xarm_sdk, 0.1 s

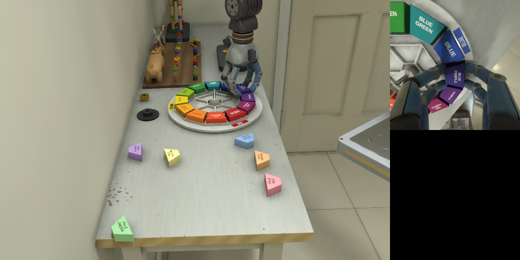R 800 9 38, 0 0 -100, -5 -100 0, 33, tips 19 -24 146, 18 25 146, -18 24 146, -18 -24 146. Base. Camera 14 685 550, 71 -45 -54, -56 -83 -5
arm.set_servo_cartesian([800.3, 9.5, 38.4, 179.9, -0.2, -2.7])
arm.set_gripper_position(225)
arm.move_thumb(18.6, -24.4, 145.6)
arm.move_index(18.4, 25.0, 145.9)
arm.move_middle(-18.4, 24.2, 145.6)
arm.move_ring(-18.4, -24.0, 145.5)
base.move(0.0, 0.0, 0.0)

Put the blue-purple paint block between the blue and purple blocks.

arm.set_servo_cartesian([798.9, 9.3, 35.4, 179.9, -0.2, -2.7])
arm.set_gripper_position(127)
arm.move_thumb(18.5, -17.6, 143.5)
arm.move_index(18.4, 14.4, 142.7)
arm.move_middle(-18.4, 15.2, 142.7)
arm.move_ring(-18.4, -13.4, 142.4)
